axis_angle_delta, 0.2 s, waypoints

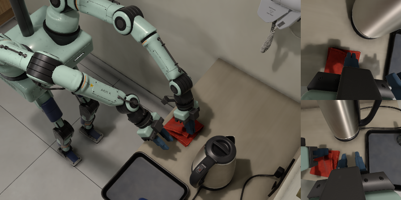R 629 0 839, 68 14 -72, 21 -98 0, 28. L 659 121 796, 38 -12 -92, -5 -99 11, 3. Camera 932 -487 2010, -33 43 -84, 78 62 0

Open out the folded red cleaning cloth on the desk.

right position: 1.0 2.3 -1.0
left position: -1.6 2.3 1.4; rotation: -0.92 0.28 -0.27 10.9; gripper: 0.2
